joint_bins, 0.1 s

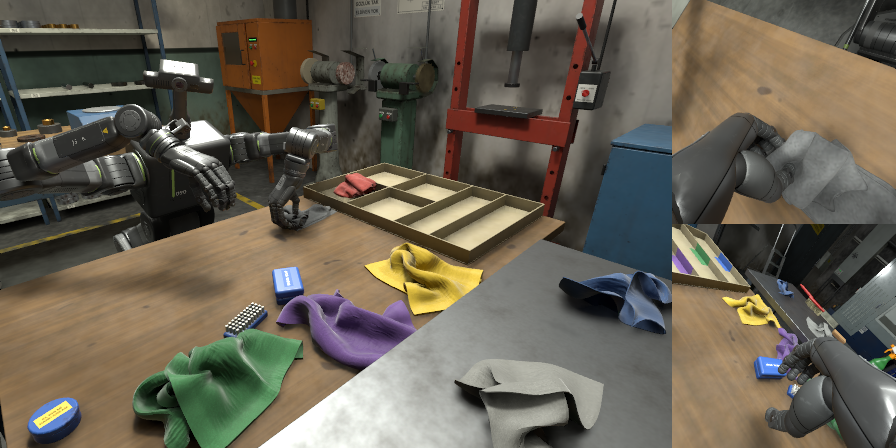R joints 138 51 -91 100 87 -60 30, 628 -174 966, 24 11 -97, 88 40 26, 45, tips 15 17 124, 21 77 125, 4 77 125, -13 78 122, -28 79 110. L joints 120 27 -85 83 113 -89 -53, 555 81 820, 12 29 -95, 36 88 32, 7, tips 17 -41 120, 20 -63 124, 4 -63 124, -12 -62 122, -27 -63 109. Torso joints 81. Base. Camera 1356 -553 1272, -64 65 -42, 72 70 -2

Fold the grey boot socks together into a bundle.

128 128 128 128 128 128 128 120 128 128 128 128 128 128 128 128 128 128 128 128 128 128 128 129 128 127 129 126 128 129 0 128 128 128 128 129 127 128 128 128 128 128 128 128 128 128 128 128 128 128
